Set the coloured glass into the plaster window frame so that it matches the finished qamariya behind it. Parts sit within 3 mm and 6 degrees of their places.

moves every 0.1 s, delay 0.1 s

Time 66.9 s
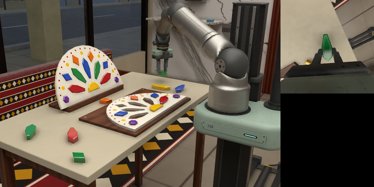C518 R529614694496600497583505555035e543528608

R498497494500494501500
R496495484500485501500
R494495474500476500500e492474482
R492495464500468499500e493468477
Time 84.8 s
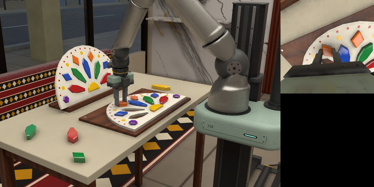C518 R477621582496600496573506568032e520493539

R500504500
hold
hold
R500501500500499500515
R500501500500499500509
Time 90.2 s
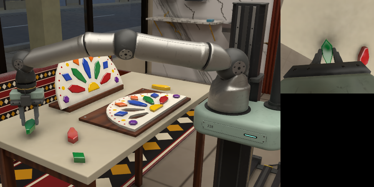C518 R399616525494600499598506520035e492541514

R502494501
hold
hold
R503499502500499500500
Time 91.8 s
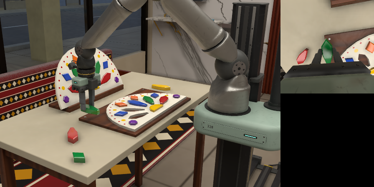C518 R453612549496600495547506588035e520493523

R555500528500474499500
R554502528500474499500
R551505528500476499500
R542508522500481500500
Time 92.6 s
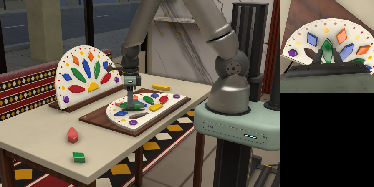C518 R491617566500600494490506599035e533484540

R500500500500500500500
hold
R500500500
hold
R500501501
R500503501
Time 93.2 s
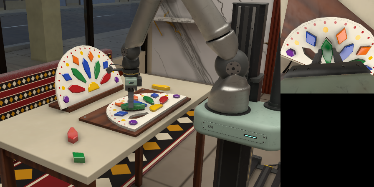C518 R491617566501600494490506599035e532485540

R500505500
R500507500
R500507500
R500507500
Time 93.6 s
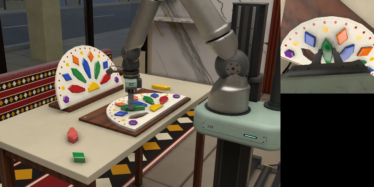C518 R491620566501600494491506599035e530486541

R500504500
hold
hold
R500501500500500500514
R500501500500500500509
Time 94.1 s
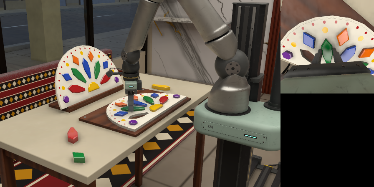C518 R491621566500600494490506599035e530487542

hold
hold
R500498500
R500494500
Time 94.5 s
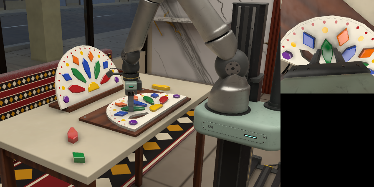C518 R491622566501600494490506599044e530487542

R498490498500498500500
R494486493500494500500
R486485484500486500512
R476487473500475500500
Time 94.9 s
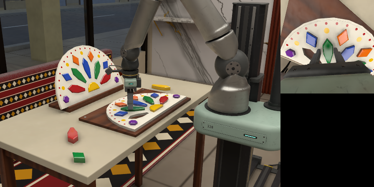C518 R489617563501600494484506598045e533484538

R467492463500467500500
R461497457500462500500
R459500455500459500500
R458501453500458500500
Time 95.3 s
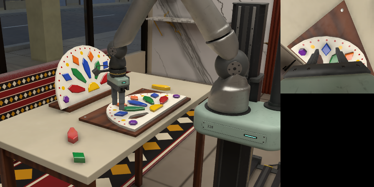C518 R476614546504600496436506577056e529486533

R458500453500458501500
R459500453500458501500
R460502455500459500500
R461505456500460500500
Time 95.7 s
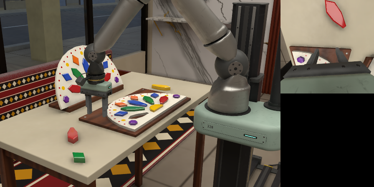C518 R461614527506600499403506523056e520493529

R465508460499465500500
R473511468499473500500
R483511480500482501500
R492509490500491501500
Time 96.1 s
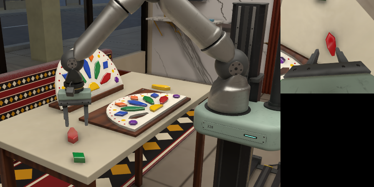C518 R448618512506600501403507475056e511502526

R497505496
hold
hold
R500500501500500500500
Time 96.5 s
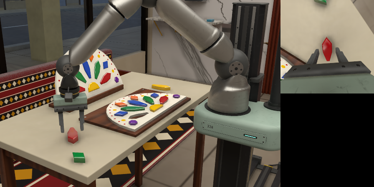C518 R447620511506600502405506470056e510503526

hold
R500502500
R500506499500501500500
R500509499500502500500
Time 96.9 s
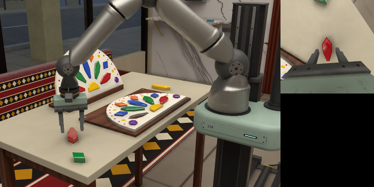C518 R447621511506600502405506471056e509504526

R500510499
R500509500
hold
R500501500
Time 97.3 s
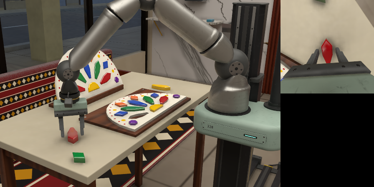C518 R447624511506600502404506472056e508506525

R500500500500500500471
hold
hold
hold
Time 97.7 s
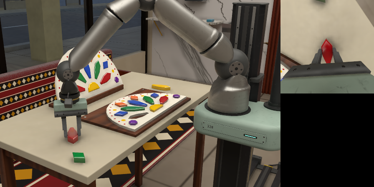C518 R447624511506600502404506472035e508506525

R500498500
R500490500
R500481501
R503477503
R506478504
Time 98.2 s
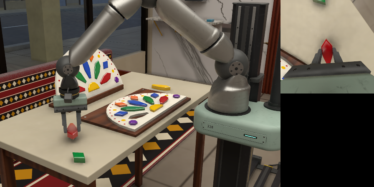C518 R448618511506600502404506472035e511502526

R504486502
R502495500
R500500500500500500500
R500499500
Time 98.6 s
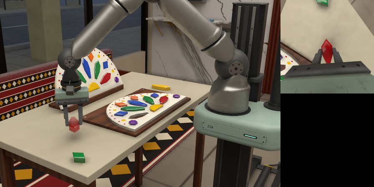C518 R449614512505600502404506472035e513500527

hold
hold
R503499501500502500500
R507497504500504500500
R516495512500509500500
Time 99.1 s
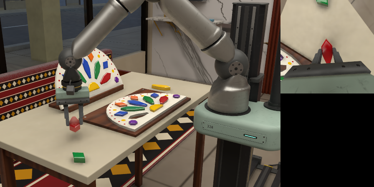C518 R450614512506600501403506475035e514499527

R527495520500516500500
R537495527500522500500
R544496531500525500500
R547498534500527500500
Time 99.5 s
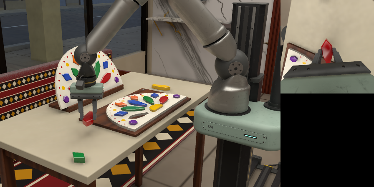C518 R465612522505600499400505505035e524490529

R547499534500528499500
R547500534500528499500
R547500533500527499500
R547502532500527499500
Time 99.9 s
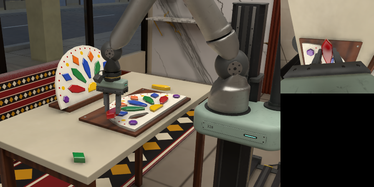C518 R484612536505600497412506546035e535482533

R544505531500526500500
R536509526501521500500
R527510519501515499500
R515509510500508499500
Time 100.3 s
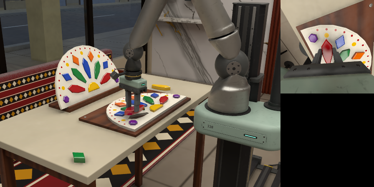C518 R499615547504600496431505572035e540480536

R506506504500503500500
R502504501500501500500
hold
hold
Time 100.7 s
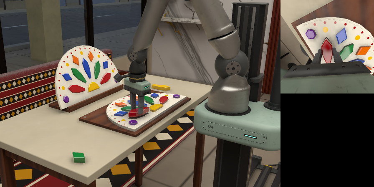C518 R500617548504600496433506574035e539480537

hold
R499501500
R499502500
R500505500
R500507500
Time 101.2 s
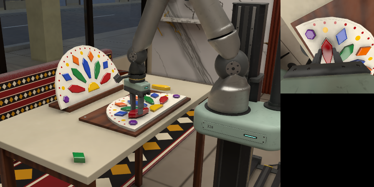C518 R500619548504600496433506574035e538481538

R500508500
R500507500
R500504500
hold
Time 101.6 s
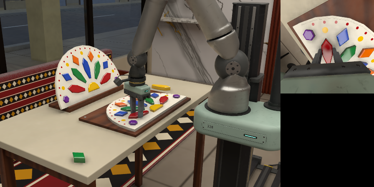C518 R500621548504600496433506574035e535482539

hold
R500501500500500500514
R500501500500500500509
hold
hold
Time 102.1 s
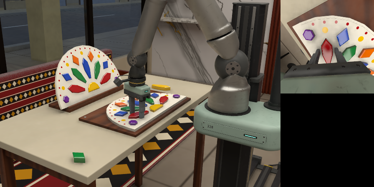C518 R500622548504600496433506574044e535483539

R500497500
R500493500
R501486499
R503478499
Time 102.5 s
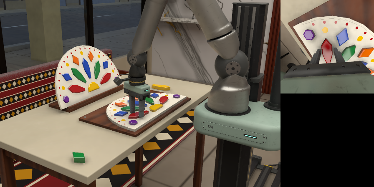C518 R500619548504600496433506574044e538481538

R507472498500500500540
R511468497500500500540
R514468496500500500540
R516470496500500500525
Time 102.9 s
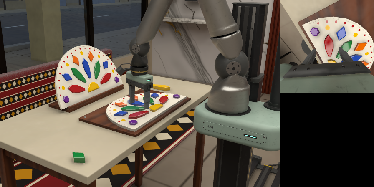C518 R504607547503600496433505574099e554474534

R515476496
R511484497
R506491499
hold
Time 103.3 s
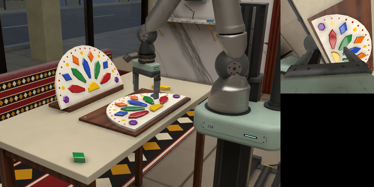C518 R509597546503600496433505574110e565471533

R501500500
hold
hold
hold
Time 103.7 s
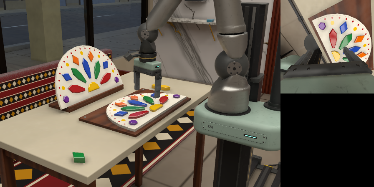C518 R510597546503600496433506574110e565471533

hold
hold
hold
hold
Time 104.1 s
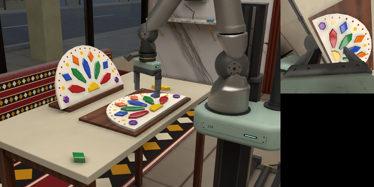C518 R510597546503600496433506574110e565471533

hold
hold
hold
hold
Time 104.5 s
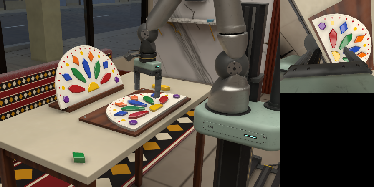C518 R510597546503600496433506574110e565471533

done
